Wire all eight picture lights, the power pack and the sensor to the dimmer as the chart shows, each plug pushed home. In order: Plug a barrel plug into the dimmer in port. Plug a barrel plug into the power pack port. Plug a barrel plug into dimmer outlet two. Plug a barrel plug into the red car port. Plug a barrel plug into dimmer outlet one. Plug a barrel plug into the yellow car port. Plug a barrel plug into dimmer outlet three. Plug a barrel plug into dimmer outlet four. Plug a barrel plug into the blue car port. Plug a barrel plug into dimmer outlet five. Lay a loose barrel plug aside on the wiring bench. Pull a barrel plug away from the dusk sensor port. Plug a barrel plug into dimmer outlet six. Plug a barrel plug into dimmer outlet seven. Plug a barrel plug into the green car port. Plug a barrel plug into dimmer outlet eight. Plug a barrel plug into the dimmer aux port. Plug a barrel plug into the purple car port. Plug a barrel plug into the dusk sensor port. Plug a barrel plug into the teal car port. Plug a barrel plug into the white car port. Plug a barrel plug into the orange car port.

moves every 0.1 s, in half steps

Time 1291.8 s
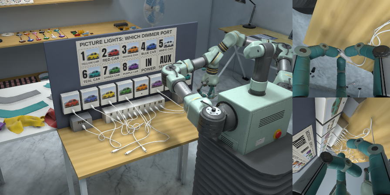C528 R581661661432573504535538415031t500529602i519510646m482510646e686629632 L584688614495600499400495504013t500516632i512493632m488493632e530639576

L473486500501538504500
L475488502501538504500
L475488502501538504500
L474488504503538505500
L474488504503538505500
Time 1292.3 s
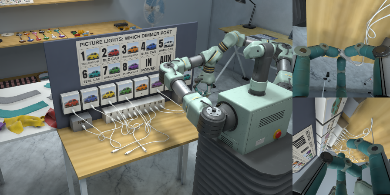C528 R581661661432573504535538415031t500528602i519510646m482510646e686629632 L579686615491600502406491534013t500516632i512493632m488493632e526635574

L474490506503538507500
L476490507503538507500
L476490507503538507500
L476490505505538505500
L474490504505538505500
